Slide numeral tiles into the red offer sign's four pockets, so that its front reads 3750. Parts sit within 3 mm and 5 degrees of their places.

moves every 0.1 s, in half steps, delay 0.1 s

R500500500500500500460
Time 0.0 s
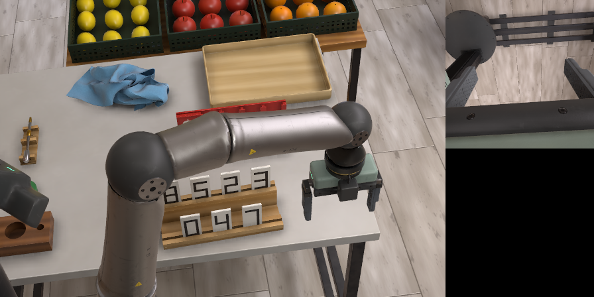C547 R539767453500600500599500513110e459687416

R494502511500504500460
R484506526500510500460
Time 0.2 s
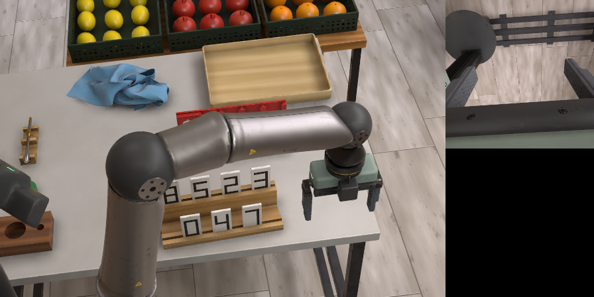C547 R539767453500600500599500512096e459687416

R473510542500520500460
R466514557500528500460
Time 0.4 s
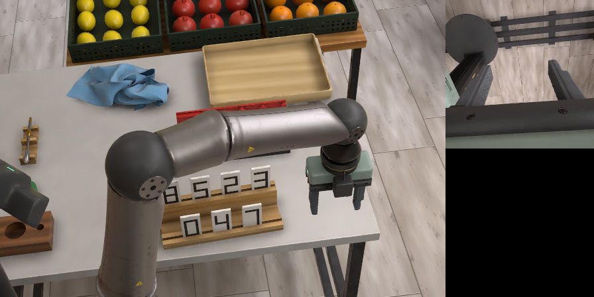C547 R536768457500600500600500507056e458687417

R463514562500534500487
R464514560500538500500
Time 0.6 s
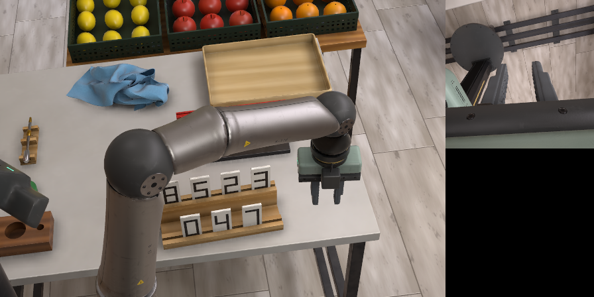C547 R532770464500600500600500495028e458687418

R467514555500538500500
R469516554500538500500
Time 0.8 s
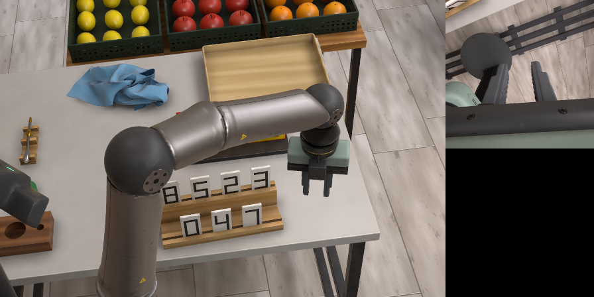C547 R529771470500600499598499480028e458687419

R470516552502538501500
R470514548502538501500
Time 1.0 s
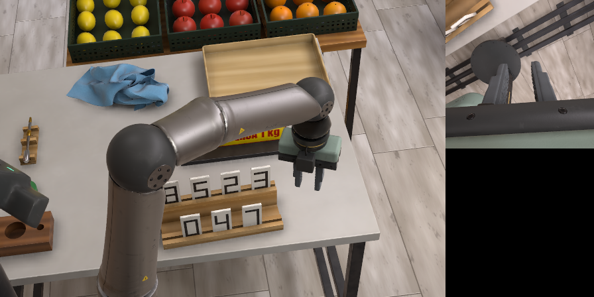C547 R526773476500600499594499466028e458688421

R471514546500538500500
R474518545500538500500
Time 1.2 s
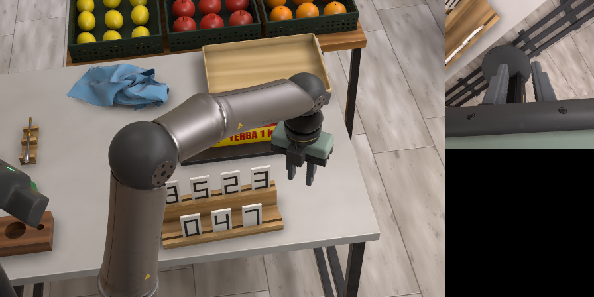C547 R522774481500600500588500453028e459688422

R474518545500538500500
R473516542500538500500
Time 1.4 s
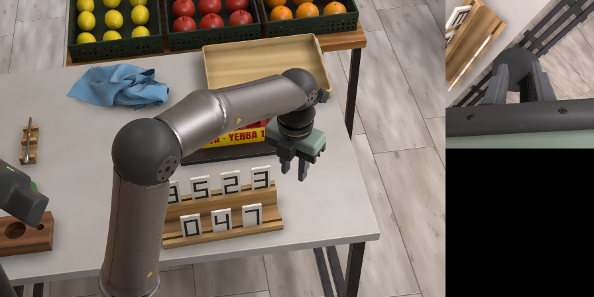C547 R520777486500600499580500440028e460688424

R472516544502538501500
R474518545502538501500
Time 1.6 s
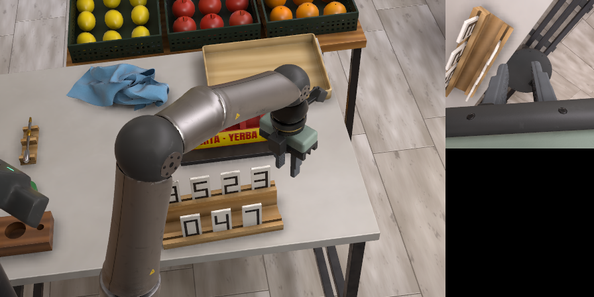C547 R517778491500600499571499429028e461689426

R474522545500538500500
R473524547500538500500
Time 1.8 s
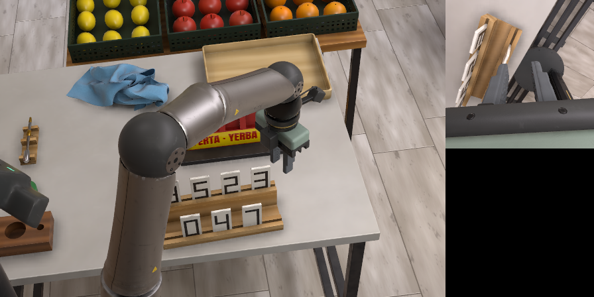C547 R514780496500600500560500420028e462689428

R470528548500538500500
R469532551500538500500
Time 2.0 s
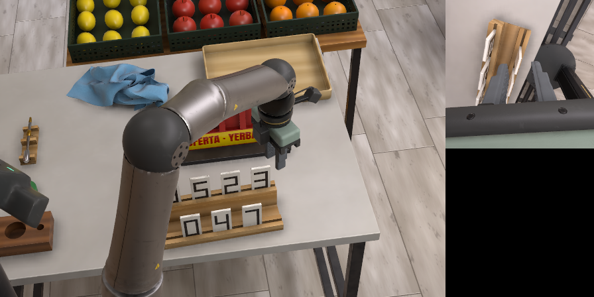C547 R511783501500600499547500412028e463690431

R469542549500536500500
R473550547502536501500e519516537
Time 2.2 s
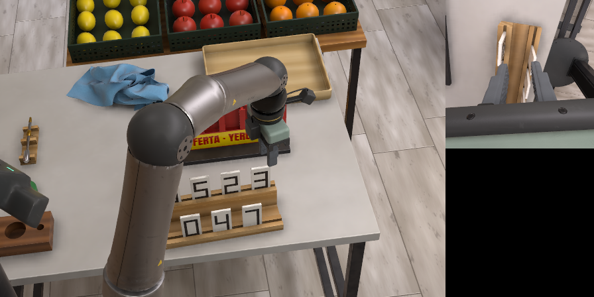C547 R507787507500600499534499406028e464692435

R480550537503528499500e518516530
R490546519501518498500
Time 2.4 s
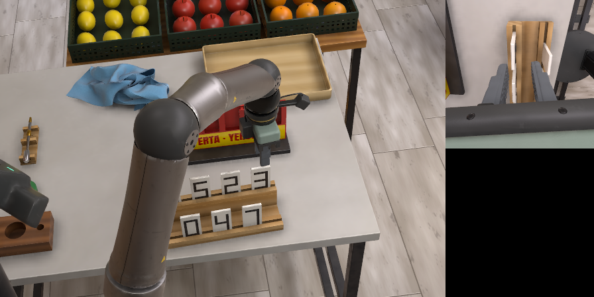C547 R505793512499600500522500402028e466693439

R495532506500510500500
hold
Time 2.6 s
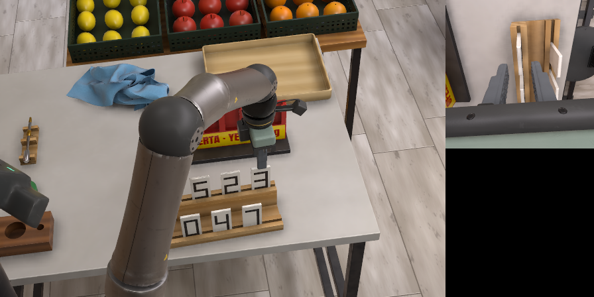C547 R504798513500600500516500401028e468695442

hold
R500502500
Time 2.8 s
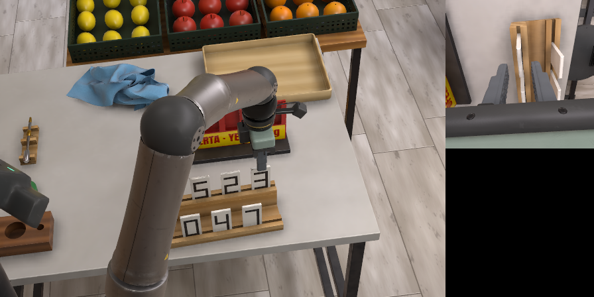C547 R504798513500600500515500401028e468696443

R500514500
R503524499
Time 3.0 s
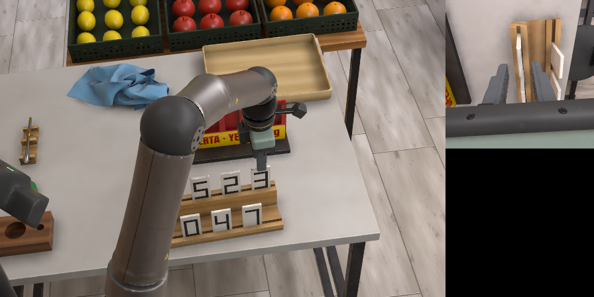C547 R504799513500600500516500401028e468696443

R503528499
R500526500
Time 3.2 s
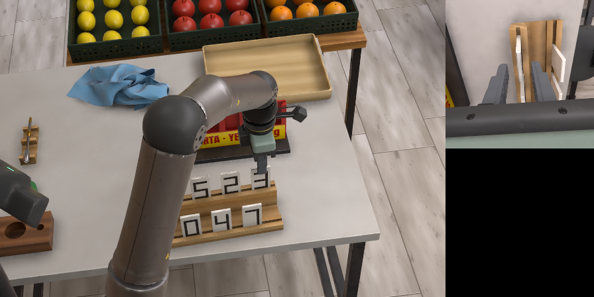C547 R504802513500600500516500401028e469696444

R500516500
hold
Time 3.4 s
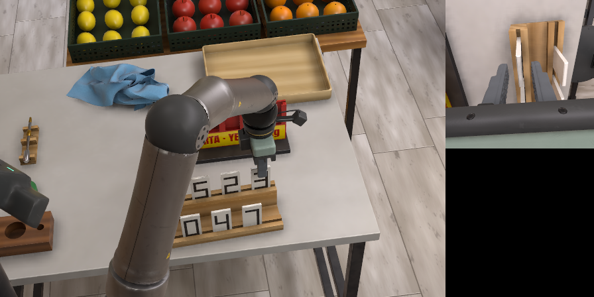C547 R504805513500600500516500401028e470697445

hold
hold
R500500500500498500472
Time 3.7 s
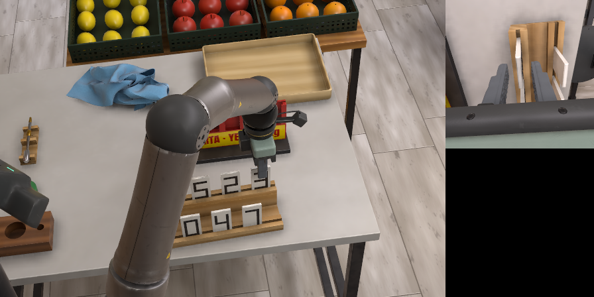C547 R504805513500600500516500401028e470697445

hold
hold
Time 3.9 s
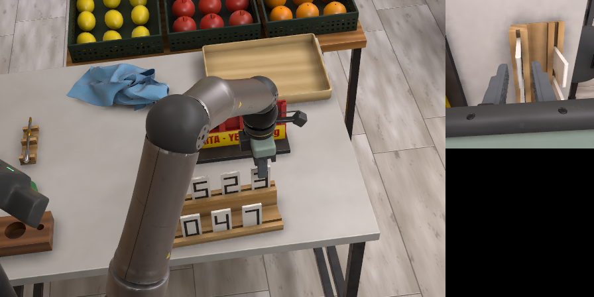C547 R504805513500600500516500401026e470697445

hold
R500498500
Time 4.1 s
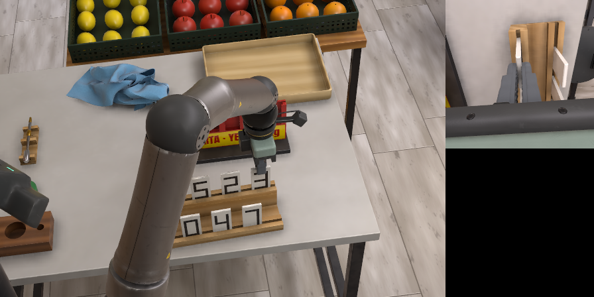C547 R504805513500600500517500401005e470697445

R500484500
R498464504
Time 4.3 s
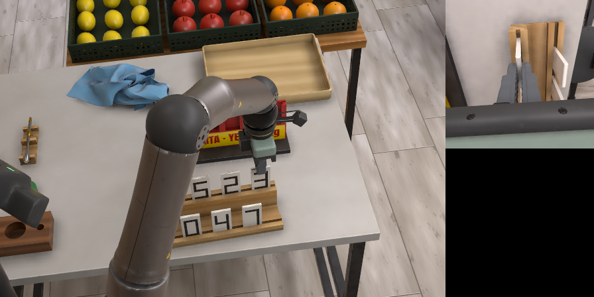C547 R504804513500600500517500401005e470697445

R489444517501502498500
R477432535
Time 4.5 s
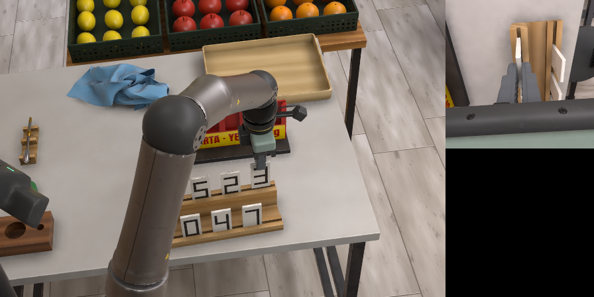C547 R504799514500600500516500401005e469696444

R466434552501502498500
R458442564500502496500
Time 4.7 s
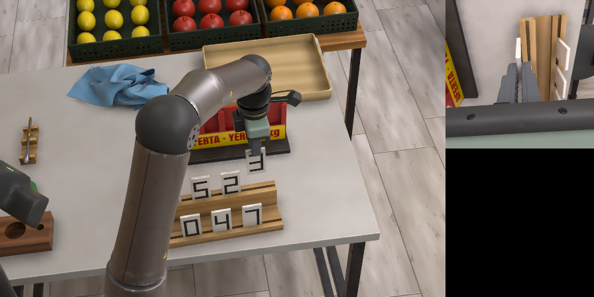C547 R501792518501600500516500401005e466695443

R453450572500502496500
R451456576500502496500
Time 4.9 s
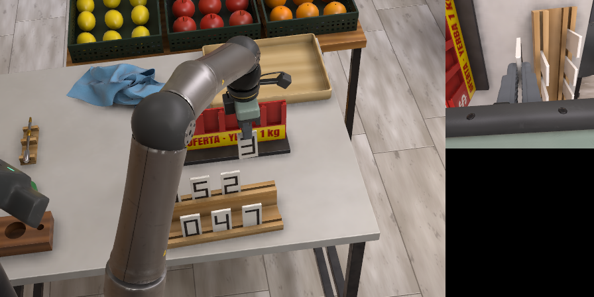C547 R496785526503600500515500401005e464695445

R450462578502504496500
R447466579502504496500
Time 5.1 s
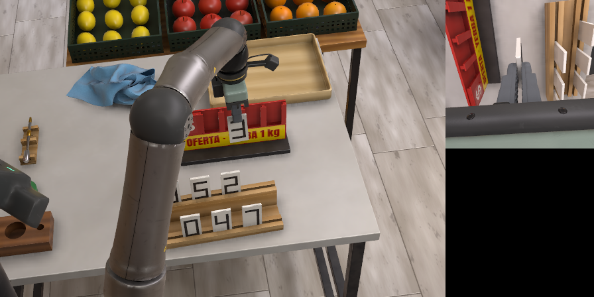C547 R491781534504600500514500401005e463697450

R447472580500502496500e494528554
R446480582500502496500
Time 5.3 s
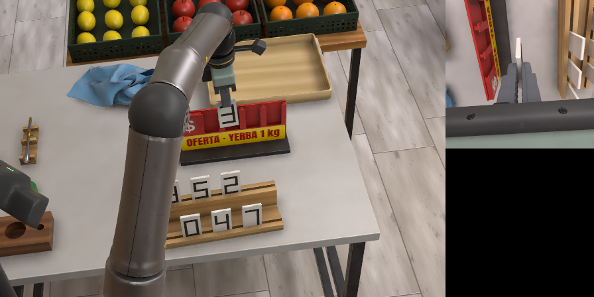C547 R485777543506600500512500401005e462699455

R450496573502502496500
R458510559502502496500
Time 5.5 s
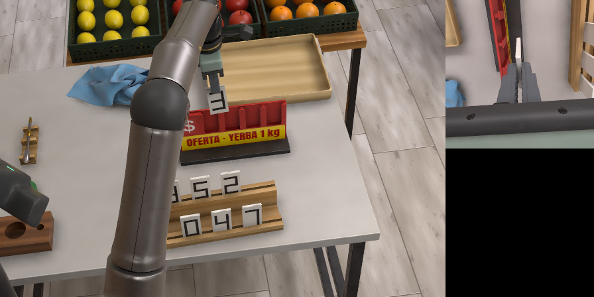C547 R479775552507600500511499401005e461703462

R477522535
R490526515
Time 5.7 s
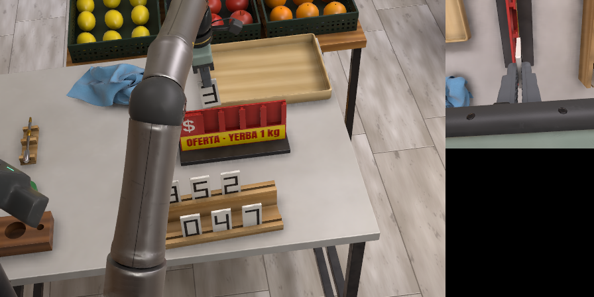C547 R475777558508600500511499401005e460707467

R498518504
hold
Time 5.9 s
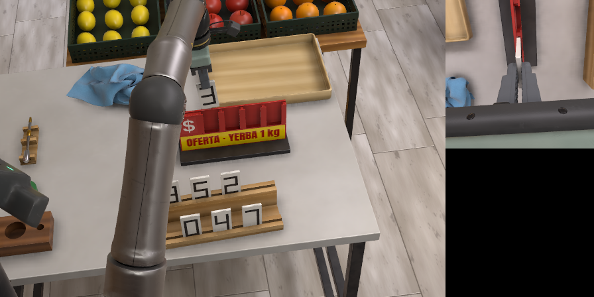C547 R475780559508600501511500401005e459708469

hold
hold
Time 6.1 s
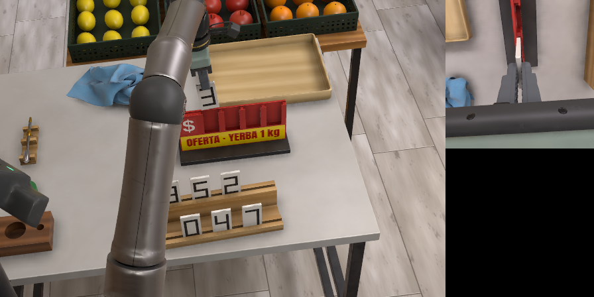C547 R475780559508600501511500401005e459708469

R501504498
R501510498
R502512501
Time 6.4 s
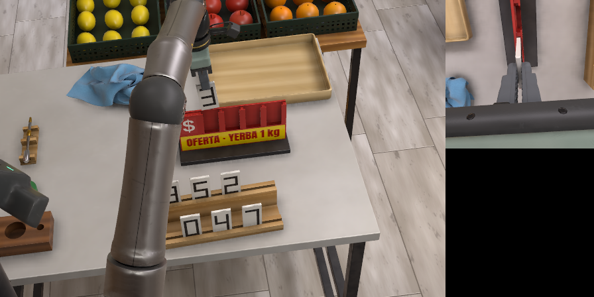C547 R475781559508600501511500401005e459708469

R500512504
R496510503
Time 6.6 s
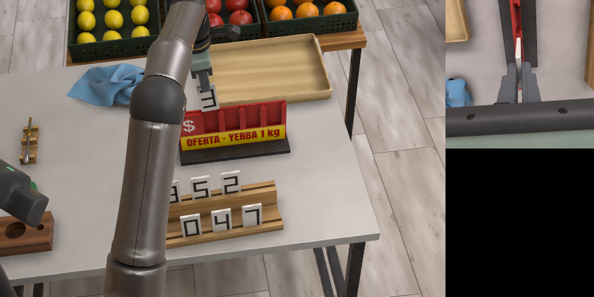C547 R475782559508600501511500401005e460709470

R496510500
R502518501501500507500
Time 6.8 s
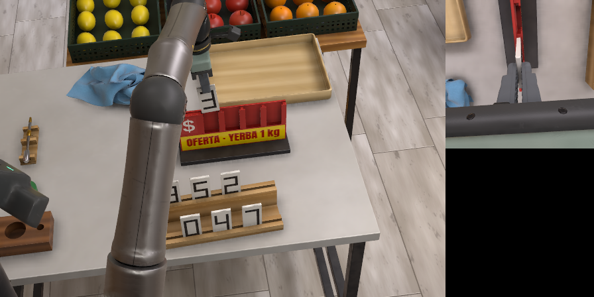C547 R474783559508600500511500401005e460709470

R509530500500500513500
R509548500498500512500
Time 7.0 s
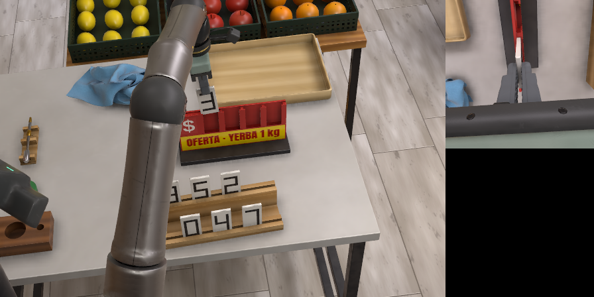C547 R474785559507600501511500401005e460709470

R504556500498500508500
R502554501
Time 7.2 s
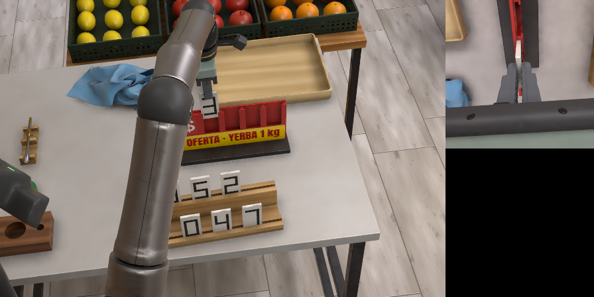C547 R476790559501600500511500401005e463711472

R500540500
R498526499
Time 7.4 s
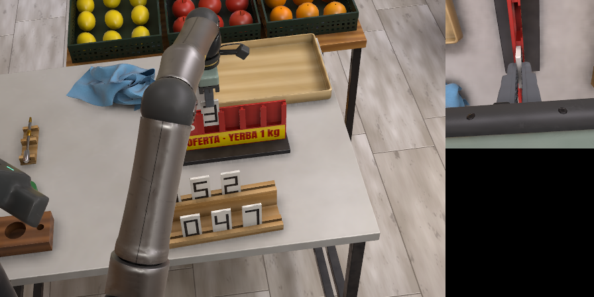C547 R476796559500600500511500401005e464713473

R500514500
hold
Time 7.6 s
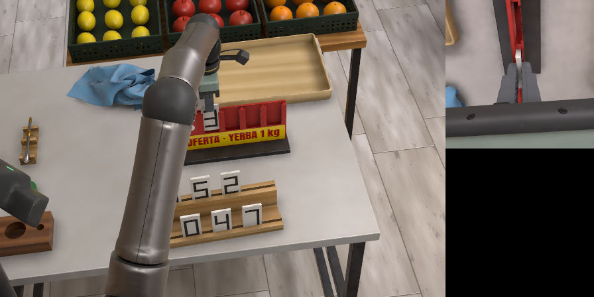C547 R476799559500600500511500401005e464713474

hold
R500500500500500500523
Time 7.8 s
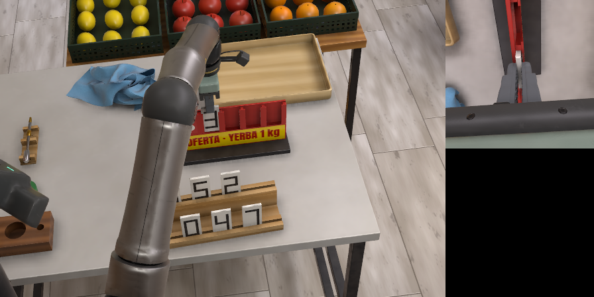C547 R476800559500600500511500401005e464714474

hold
hold
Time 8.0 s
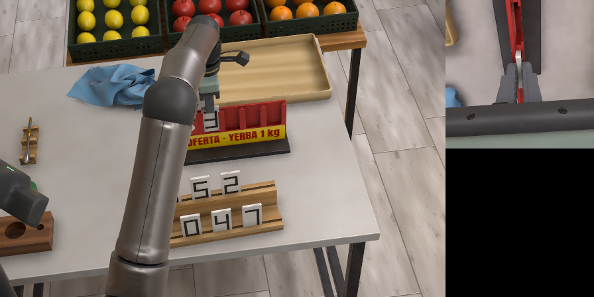C547 R476800559500600500511500401022e464714474

hold
R500498500
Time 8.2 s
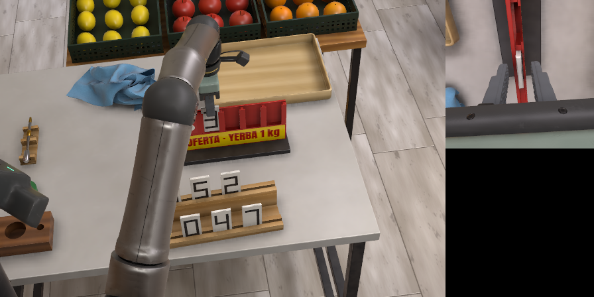C547 R476800559500600500511500401028e464714474

R501482498
R502464492e504486484
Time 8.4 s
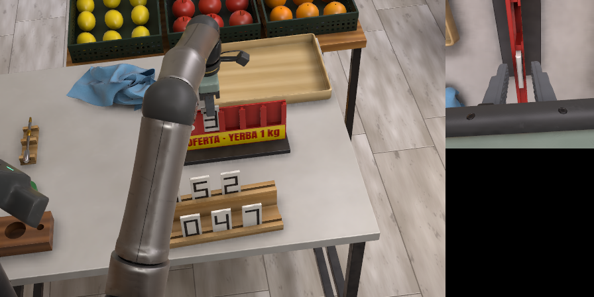C547 R476799559500600500511500401028e464714474

R510454467e506470463
R522456437
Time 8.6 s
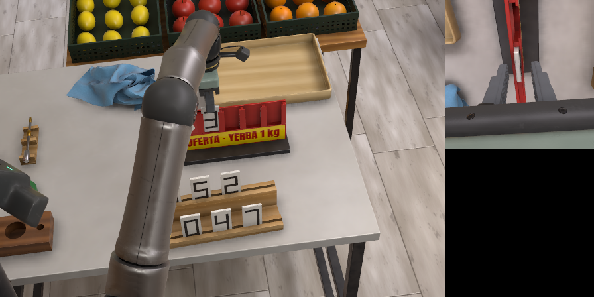C547 R476795558500600500511500401028e464712472

R531466415500498500500
R536478401
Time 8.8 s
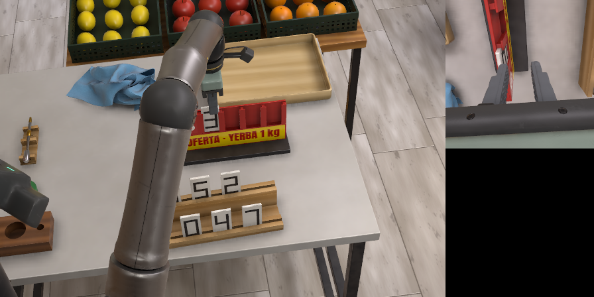C547 R479790549500600500511500401028e464707466

R538488398500498500500
R539492396500498500500
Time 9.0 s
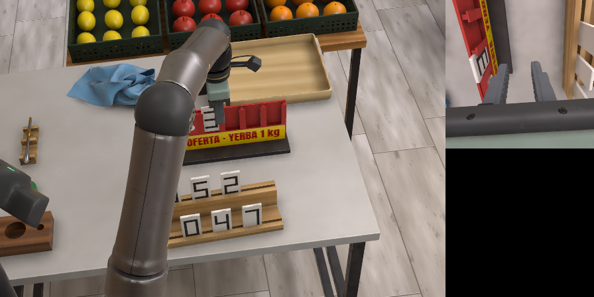C547 R483788538500600500512500401028e464701457

R539498396499498502500
R536504397497496501500
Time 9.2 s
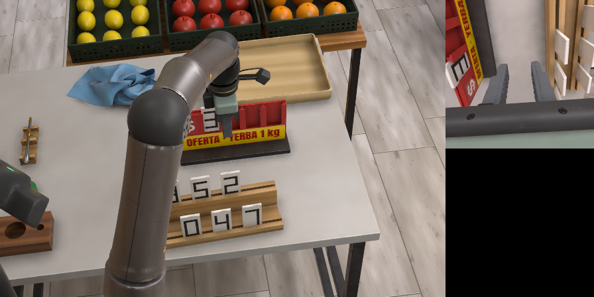C547 R487788527500600501513501401028e463696448

R536512397
R537520400500498500500
